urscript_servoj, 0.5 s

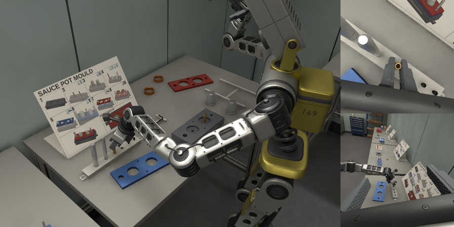R joints 74 35 7 132 -85 95 5, 313 -148 542, 56 82 -16, 79 -46 40, 110. L joints 59 35 -62 77 -135 69 41, 621 230 63, 50 2 -87, 3 -100 -1, 11. Torso joints 468. Base. Camera 76 1055 944, 28 -75 -60, -94 -35 1
servoj([1.2887, 0.6157, 0.1248, 2.2961, -1.4890, 1.6656, 0.0791]) # right
rq_move(0) # right
servoj([1.0353, 0.6114, -1.0894, 1.3514, -2.3629, 1.2112, 0.7095]) # left
rq_move(230) # left
set_torso([0.468])
set_base([0.000, 0.000, 0.0000])

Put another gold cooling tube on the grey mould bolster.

servoj([1.2880, 0.6156, 0.1252, 2.2957, -1.4891, 1.6657, 0.0782]) # right
servoj([1.0555, 0.6866, -1.0748, 1.6662, -2.2982, 1.3526, 0.7202]) # left
rq_move(254) # left
set_base([0.000, 0.000, -0.0004])
